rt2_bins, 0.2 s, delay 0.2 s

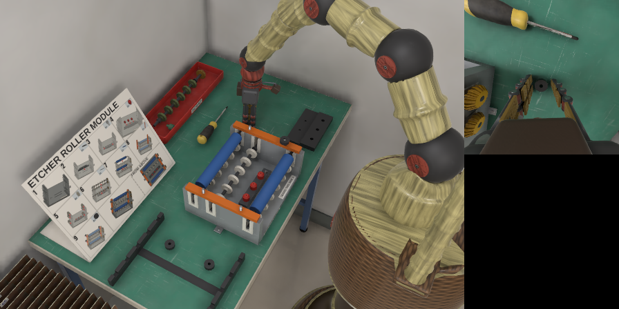R 611 -261 6, 0 0 -100, 34 -94 0, 44. Base. Camera 95 818 1232, 31 -57 -76, -88 -48 0

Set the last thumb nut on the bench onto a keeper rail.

0 128 128 128 128 128 128 221 128 128 128
